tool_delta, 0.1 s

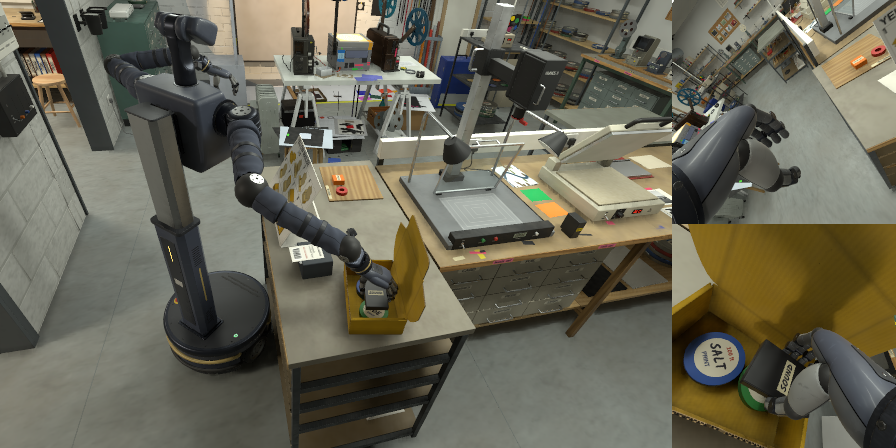R 192 895 772, 0 100 0, 100 0 4, 64, tips 15 8 124, 20 87 125, 4 87 125, -13 87 122, -27 82 109. L -451 660 1712, 16 99 6, -93 17 -32, 44, tips 15 -17 124, 21 -76 125, 4 -76 125, -13 -76 121, -28 -79 110. Base. Camera 1860, 5 63 77, 100 -8 0

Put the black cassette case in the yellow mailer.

R499501503500500500485t501536493i500480498m500489498r501496500l500500500 L500500500500500500499t500500500i500500500m500499500r500500500l500500500 B500500500
